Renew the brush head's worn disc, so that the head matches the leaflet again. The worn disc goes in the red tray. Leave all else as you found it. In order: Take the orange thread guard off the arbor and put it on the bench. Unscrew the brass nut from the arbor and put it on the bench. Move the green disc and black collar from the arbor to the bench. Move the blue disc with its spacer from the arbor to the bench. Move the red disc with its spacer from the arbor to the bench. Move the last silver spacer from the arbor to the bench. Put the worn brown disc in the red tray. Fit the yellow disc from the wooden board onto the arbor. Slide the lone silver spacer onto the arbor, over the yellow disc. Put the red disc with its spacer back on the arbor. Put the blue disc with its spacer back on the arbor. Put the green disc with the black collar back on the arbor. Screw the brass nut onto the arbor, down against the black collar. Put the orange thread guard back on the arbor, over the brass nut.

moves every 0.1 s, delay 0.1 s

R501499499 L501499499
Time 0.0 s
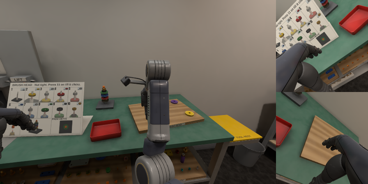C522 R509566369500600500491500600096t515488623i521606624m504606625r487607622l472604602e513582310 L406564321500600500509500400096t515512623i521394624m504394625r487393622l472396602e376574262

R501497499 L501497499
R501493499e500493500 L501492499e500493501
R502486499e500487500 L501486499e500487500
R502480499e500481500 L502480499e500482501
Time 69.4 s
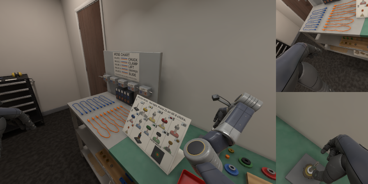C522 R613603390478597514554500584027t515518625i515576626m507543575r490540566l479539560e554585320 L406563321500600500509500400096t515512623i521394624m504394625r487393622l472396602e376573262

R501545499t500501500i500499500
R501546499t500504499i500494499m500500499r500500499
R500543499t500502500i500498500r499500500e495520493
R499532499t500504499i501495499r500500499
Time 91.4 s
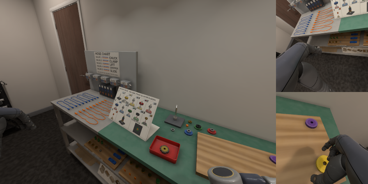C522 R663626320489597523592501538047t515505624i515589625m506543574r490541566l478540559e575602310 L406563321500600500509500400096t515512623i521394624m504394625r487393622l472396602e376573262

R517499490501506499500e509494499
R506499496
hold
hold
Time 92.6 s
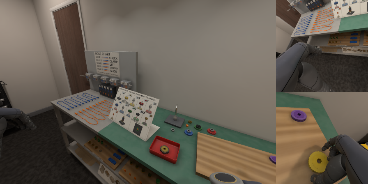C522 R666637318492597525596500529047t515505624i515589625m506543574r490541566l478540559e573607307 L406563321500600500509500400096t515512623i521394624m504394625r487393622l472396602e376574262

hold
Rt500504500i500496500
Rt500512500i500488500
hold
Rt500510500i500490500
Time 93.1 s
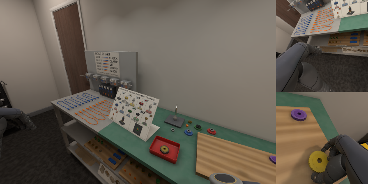C522 R666637318492597525596500529035t515512625i515581626m506543574r490541566l478540559e573607307 L406563322500600500509500400096t515512623i521394624m504394625r487393622l472396602e376574262

Rt500503500i500496500
Rt501512498i501487498m500500497r500500498l501500498
Rt502521497i502479496r500500497
Ri502479496m500500497l501500497
Rt502525495i503476495m500500497r500500497
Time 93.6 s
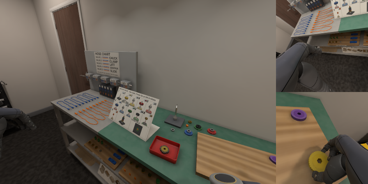C522 R666637318492597525596500529033t515513624i515579625m506544571r490541563l479540557e573607307 L406563322500600500509500400096t515512623i521394624m504394625r487393622l472396602e376574262

Rm500500497r500500497l500500498
Rm500500497l500500498
Rm500500497r500500497l500500498
hold
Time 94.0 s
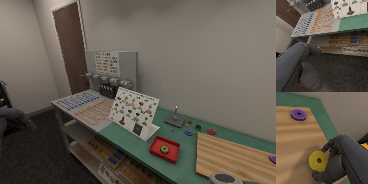C522 R666637318492597525596500529032t515514624i516579625m506544567r490540560l479540555e573607307 L406563322500600500509500400096t515512623i521394624m504394625r487393622l472396602e376574262

R500498499t501524496m500500497r500501497l500501498
R500491499
R500481499
R500471499t502524496m500501498r500501499l500501498
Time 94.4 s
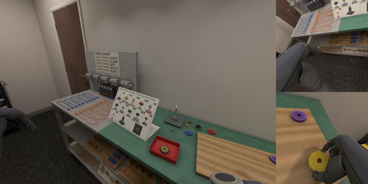C522 R666634318492597525596500529033t515514624i516579625m506544565r490541557l478541553e573606308 L406563321500600500509500400096t515512623i521394624m504394625r487393622l472396602e376574262

R500466499e507482508
R500470499e506482508
R500478499t503525496i501476495r499501499
R500488499
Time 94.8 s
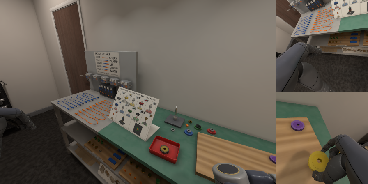C522 R666620318492597525596500529033t515513624i516579625m506545563r490542556l478541551e577598311 L406563321500600500509500400096t515512623i521394624m504394625r487393622l472396602e376573262

hold
hold
hold
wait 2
R499499500
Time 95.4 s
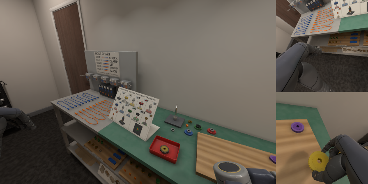C522 R666619318492597525596500529033t516513625i514579625m506545563r489543556l478542551e577597311 L406563321500600500509500400096t515512623i521394624m504394625r487393622l472396602e376573262

hold
Rt501525495
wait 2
B503500501
B511498506
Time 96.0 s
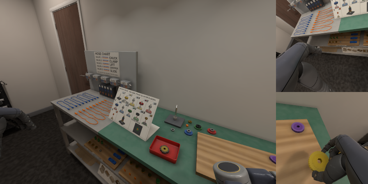C522 R666619318492597525596500529033t515514624i514579625m506545563r489543556l478542551e576597312 L406563322500600500509500400096t515512623i521394624m504394625r487393622l472396602e376573262

B522497512
Rt500524495 B533496517
B541495521
B547493524
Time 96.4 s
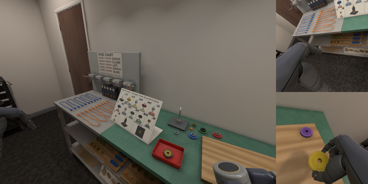C522 R666619319492596525596500529033t515513624i514579625m506545563r489543556l478542551e576598316 L406563322500600500509500400096t515512623i521394624m504394625r487393622l472396602e376573265

B551493526
B552494526
B549494525
B544494523
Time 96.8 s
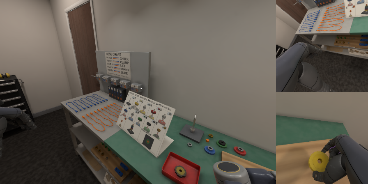C522 R666619318492597525596500530033t514513624i514579625m506545563r489543556l478542551e576597314 L406563322500600500509500400096t515512623i521394624m504394625r487393622l472396602e375573263

B537495519
R500499496 B527497514
B516498508
hold
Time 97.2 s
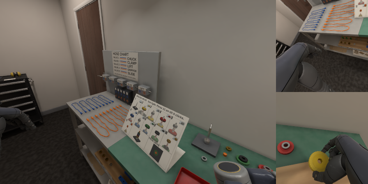C522 R666619317492597524596500529033t514513624i514579625m506545563r489543556l478542551e577597310 L406563321500600500509500400096t515512623i521394624m504394625r487393622l472396602e376573261

hold
hold
hold
hold
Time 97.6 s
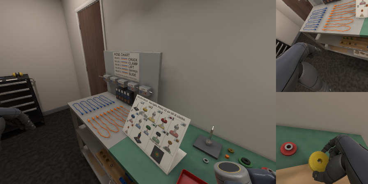C522 R666619318492596525596500529033t514513624i514579625m506545563r489543556l478542551e577598312 L406563321500600500509500400096t515512623i521394624m504394625r487393622l472396602e376573263

hold
hold
hold
hold
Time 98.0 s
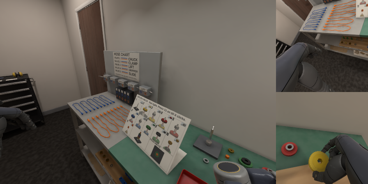C522 R666619318492597525596500530033t514513624i514579625m506545563r489543556l478542551e577598311 L406563321500600500509500400096t515512623i521394624m504394625r487393622l472396602e376573262

hold
R496491505500498500500
R490484512500496500500
R482483523500493500500
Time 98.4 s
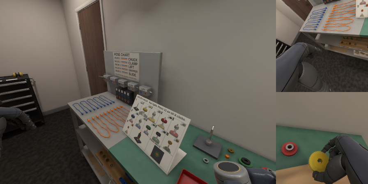C522 R665618319492597525595500531033t514513624i514579625m506545563r489543556l478542551e576597312 L406563322500600500509500400096t515512623i521394624m504394625r487393622l472396602e376573262

R475485532500490500500
R472486537500489500500
R472488537500489500500
R472488537500488500500e482491508
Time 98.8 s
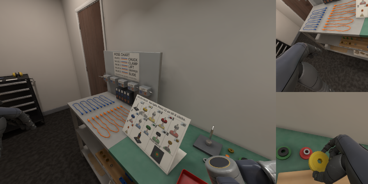C522 R654610334488597523589500545033t514513624i514579625m506545563r489543556l478542551e568594315 L406563321500600500509500400096t515512623i521394624m504394625r487393622l472396602e376573262

R472487537500488500500
R472486538501488500500
R471487538501488501500
R471488538500489501500
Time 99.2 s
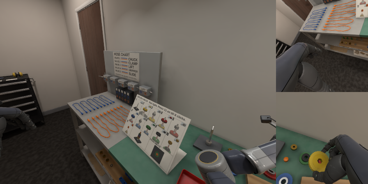C522 R641605351484597520579500561033t514513624i514579625m506545563r489543556l478542551e562590318 L406563321500600500509500400096t515512623i521394624m504394625r487393622l472396602e376573262

R472487537500489500500
R472487537501488500500
R472487537501488500500e492488504
R472487538501488500500e491485504
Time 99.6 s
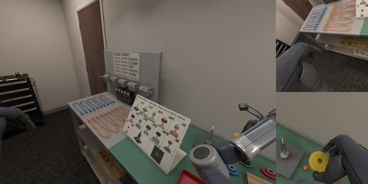C522 R628599369481597517567500574033t514513624i514579625m506545563r489543556l478542551e558586320 L406563321500600500509500400096t515512623i521394624m504394625r487393622l472396602e376573262

R472488537500489500500e494485504
R474490534500490500500e496487503
R478493530501491500500
R485502520501494500500
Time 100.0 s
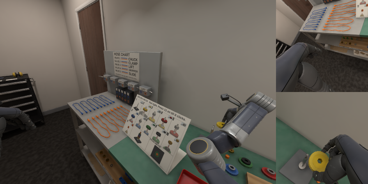C522 R616595385478597513554501584033t514513624i514579625m506545563r489543556l478542551e556580321 L406563321500600500509500400096t515512623i521394624m504394625r487393622l472396602e376573262

R492511509501497500500
R497509503
hold
hold
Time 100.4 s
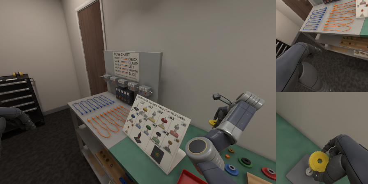C522 R612598389478597513550500587033t514513624i514579625m506545563r489543556l478542551e555581321 L406563321500600500509500400096t515512623i521394624m504394625r487393622l472396602e376573262

hold
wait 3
R501499498
hold
hold
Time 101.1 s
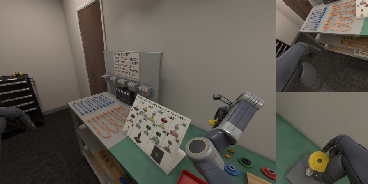C522 R613598389478597513550500587033t514513624i514579625m506545563r489543556l478542551e555581321 L406563321500600500509500400096t515512623i521394624m504394625r487393622l472396602e376573262

hold
R501504499500501500500
R501509499500503500500
R500514499
R500516499
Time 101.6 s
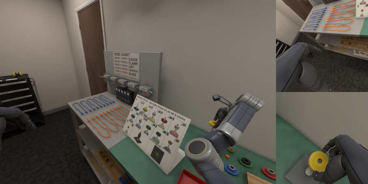C522 R613600389478597514552500585033t514513624i514579625m506545563r489543556l478542551e554584320 L406563321500600500509500400096t515512623i521394624m504394625r487393622l472396602e376573262

R500517499
R500517499
R501517499
R501520498
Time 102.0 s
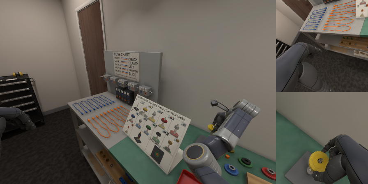C522 R613608389478597514552500585033t514513624i514579625m506545563r489543556l478542551e553588319 L406563321500600500509500400096t515512623i521394624m504394625r487393622l472396602e376573262

R500526498
R500532499e496514495
R501534499e497514495
R500533499e498514495
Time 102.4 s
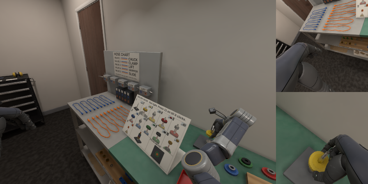C522 R613621389478597514552500585033t514514624i514579625m506545563r489543556l478542551e552595317 L406563321500600500509500400096t515512623i521394624m504394625r487393622l472396602e376573262

R500525499
R500515499t501519497i503482497
R500507499t500506500i501494500
Rt500499500i500501500
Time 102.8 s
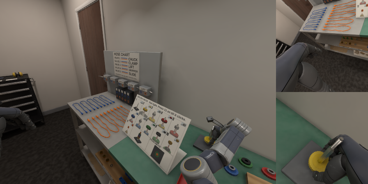C522 R613630389478597514552500585033t514513624i514579625m506545563r489543556l478542551e551598315 L406563321500600500509500400096t515512623i521394624m504394625r487393622l472396602e376573262

Rt500498500i499502500
Rt500497500i499503500
Rt500496500i499504500
Rt501494500i501506500m500499505r500500503l500499504
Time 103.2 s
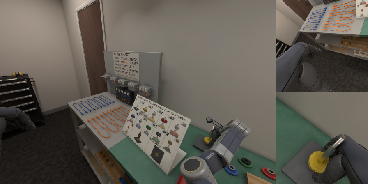C522 R613631389478597514552500585039t514510624i514583625m506545563r489543556l478542551e551599315 L406563321500600500509500400096t515512623i521394624m504394625r487393622l472396602e376573262

Rt501496500m500498507r500499504l500499503
Rt501498500m500498507r500498507l501498506
Rm500500506l501499503
Rm500501504r500501503l500500503
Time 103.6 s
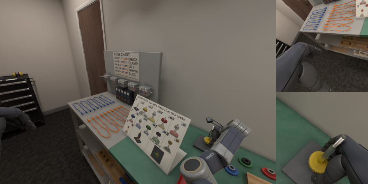C522 R613631389478597514552500585044t515506624i515587625m506542571r490541563l478539557e551599315 L406563321500600500509500400096t515512623i521394624m504394625r487393622l472396602e376573262

Rm500501503r500500502l500500502
hold
hold
R501486499t500501500r500499501l501500501
R501472499
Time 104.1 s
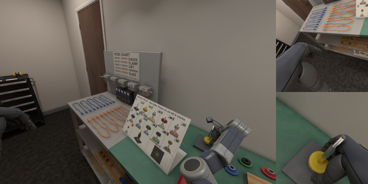C522 R613630389478597513552500585045t515506624i515587625m506543574r490541565l478539558e551598316 L406563321500600500509500400096t515512623i521394624m504394625r487393622l472396602e376573262

R500459498r500500501
R500451498
R500448499
R499451498499499500500t500504500i500496500e506471508
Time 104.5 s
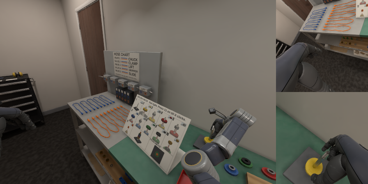C522 R613611389478597514552499585044t515506624i515587625m506543574r490540566l479539559e553588319 L406563321500600500509500400096t515512623i521394624m504394625r487393622l472396602e376573262

R495462492500495500500t500505500i500495500e502477506
R491474484500490500500t500505500i500495500
R486487478500485501500t500504500i500495500
R484496475500483501500t500501500i500498500
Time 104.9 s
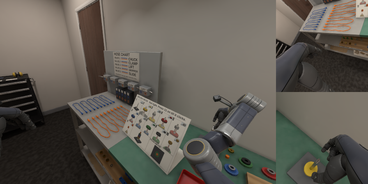C522 R611597386477597512546500589037t515511624i515583625m506543574r490540566l479539559e553582321 L406563321500600500509500400096t515512623i521394624m504394625r487393622l472396602e376573262

R483500474500482500500t500505500i500494500m500500498r500500498l500500499
R482500474500481500500t500500501i500499500m500500501r501500500l500499500
R482500474500481501500t500505500i500494500m500500499r500500499l500500499
R483502475499482501500t501500500i500502500m500500501r500500501l500500501
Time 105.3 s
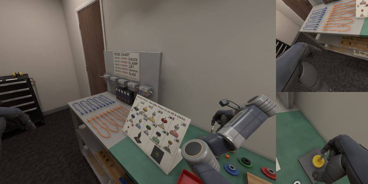C522 R602596373475597505516499599032t515514625i515578625m506543574r490540565l479539559e552584320 L406563321500600500509500400096t515512623i521394624m504394625r487393622l472396602e376573262

R485511478499485500500t500500499i500502500
R488522482500488500500e494514496
R494535489500493501500t500499500e493519494
R498546496e493526491
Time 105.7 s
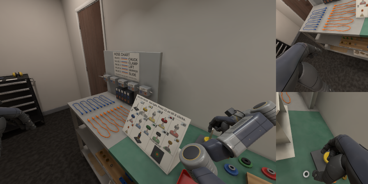C522 R596603365475597500496499600032t515514624i515579625m506543574r490540566l478539560e549591319 L406563321500600500509500400096t515512623i521394624m504394625r487393622l472396602e376573262

R500551499e493528489
R501550499e494526489
R501541499e495520490
R500529499
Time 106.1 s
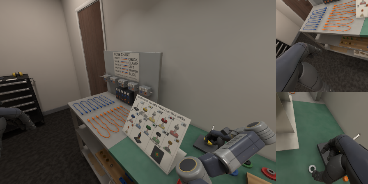C522 R595625364474597499495500600032t515514624i515579625m506543574r490540566l478539560e546601314 L406563321500600500509500400096t515512623i521394624m504394625r487393622l472396602e376573262

R500515498
hold
hold
hold
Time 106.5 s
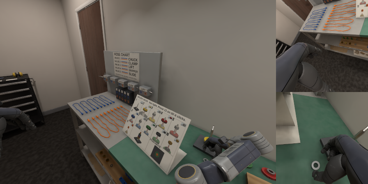C522 R595631364474597499495500600032t515514624i515579625m506543574r490540566l478539560e546604313 L406563321500600500509500400096t515512623i521394624m504394625r487393622l472396602e376574262

hold
R501513500t500504500i500496500
R501526501500499500500t500505500i500495500
R500526500t500505500i500495500
R501520499t500502500
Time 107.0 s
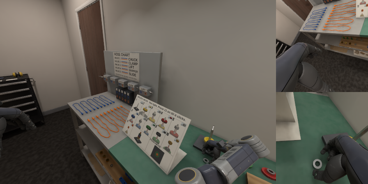C522 R595639365474597498494500600026t515518624i515575626m506543574r490540566l478539560e546607310 L406563321500600500509500400096t515512623i521394624m504394625r487393622l472396602e376574262

R500511499t500507499i500493499m500500498r500500499l501500499
Rt500501500i500498500m500501500r500500501l501500500
Rt500506499i501493499m500500499r500500499l500500499
Rt500502500i500497500m500500501r500500501l500500501
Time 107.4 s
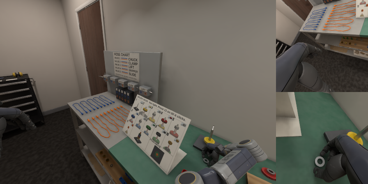C522 R595642365474597498494500600020t515522624i515570625m506544573r490540566l479539559e546609310 L406563321500600500509500400096t515512623i521394624m504394625r487393622l472396602e376574262

R501500499t500509500i500496500
Rt499502501i499497501m500500501
Rt500503500
Ri500498499l500500499
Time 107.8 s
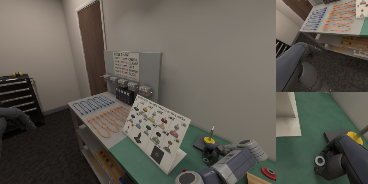C522 R596642365474597498494500600013t515527624i515567626m506543574r490540566l479539560e546609310 L406563321500600500509500400096t515512623i521394624m504394625r487393622l472396602e376574262

Rt500507498i501493497m500500498r500500498l500500498
Rt501512497i502488496m500500497r500500497l501500497
Rt500509498i501492498m500500497r500500497
Rt500504499i500497500m500500497r500500497l501501497
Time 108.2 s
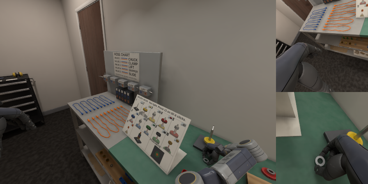C522 R596642365474597498494500600012t515528624i515565625m507544571r490540564l479539557e546609310 L406563321500600500509500400096t515512623i521394624m504394625r487393622l472396602e376574262

Rm500500497r500500497
Rm500500497r500500497l500500498
Rt500506499i501494499m500500497r500500497l500500498
hold
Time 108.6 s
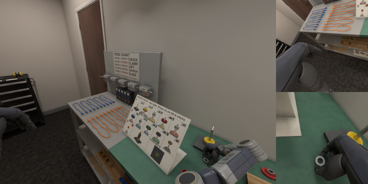C522 R596642365474597498494500600012t515528624i515566625m507544568r490540560l479540554e546609309 L406563321500600500509500400096t515512623i521394624m504394625r487393622l472396602e376574262

R500497499m500501498r500501498
R500486499l500501499
R500473499e500487509
R501459499e502480512
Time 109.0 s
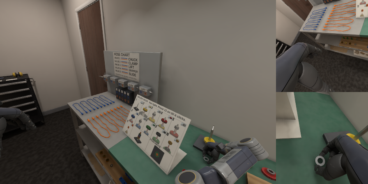C522 R596636364474597499494500600012t515528624i515566625m507545566r490541559l479541553e546606311 L406563321500600500509500400096t515512623i521394624m504394625r487393622l472396602e376573262

R501450500500501500500e504476513
R502447502500502500500e505474513
R504447504500503500500e508472513
R508448509500507500500e509470512
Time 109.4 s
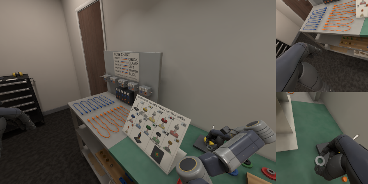C522 R596613366475597500497500600012t515528624i515566625m507545566r490541558l478541553e548594317 L406563321500600500509500400096t515512623i521394624m504394625r487393622l472396602e376573262

R511453515500511501500e508470510
R514463519500515501500
R516474522500517500500
R518485524500518500500t501506499i501493498r500501499
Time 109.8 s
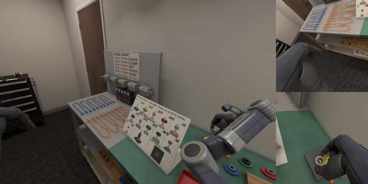C522 R601598373474596504516500599012t515528624i515566625m507545566r490541558l478541553e551585320 L406563321500600500509500400096t515512623i521394624m504394625r487393622l472396602e376573262

R518493524500519500500t501508499i501491498m500500499l500500499
R517497524501519499500t501509498i501490498m500500498r500501498l500501499
R516500523501517499500t501511497i501489497m500500498l500501499
R513506518501514500500t501513496i501488496r499501499
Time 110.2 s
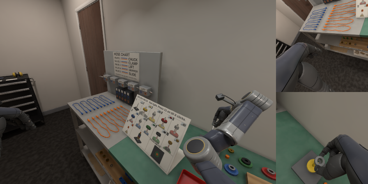C522 R610595386477597511545501589012t515528624i515565625m507545564r490542557l478542552e554581321 L406563321500600500509500400096t515512623i521394624m504394625r487393622l472396602e376573262

R510510513501511500500t501514496i502486496m500500499l500500499
R505508506500506499500i502487496
R501503501t501509498i502491498r500501499
Rt500505499i501495499
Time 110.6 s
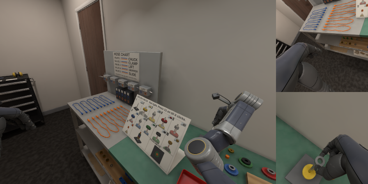C522 R613598390478597513554500584011t515529624i515565625m507545563r490543556l478542551e555582321 L406563321500600500509500400096t515512623i521394624m504394625r487393622l472396602e376573262

Rm500500501r500500501l501500501
R500500499
R500505498m500500502l501499501
R500511498
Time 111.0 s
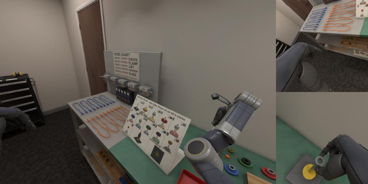C522 R612599389478597514554500584012t515528624i515566625m507545564r490543557l478542552e554583321 L406563321500600500509500400096t515512623i521394624m504394625r487393622l472396602e376573262

R500516498
R500518499e495508498
R500518499
R500517499
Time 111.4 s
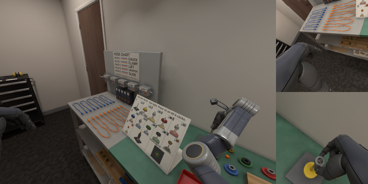C522 R612606389478597514554500584012t515528624i515566625m507545565r490543557l479541552e553586320 L406563321500600500509500400096t515512623i521394624m504394625r487393622l472396602e376573262

R500522499
R500527499
R500532499
R501533499
